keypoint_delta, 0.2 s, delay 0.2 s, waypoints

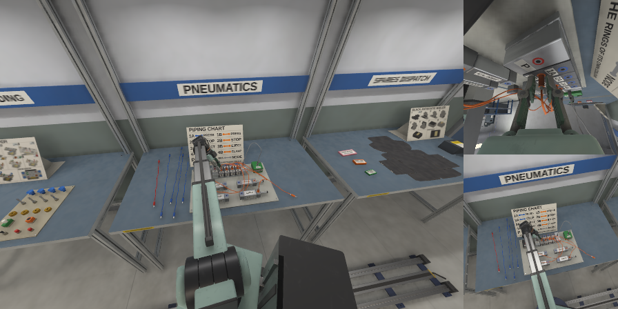R -87 772 771, 54 82 -20, 34 0 94, 20. Base. Camera 852, 0 65 76, 100 0 0

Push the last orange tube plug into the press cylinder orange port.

R493490503499499495502499504 B499500500
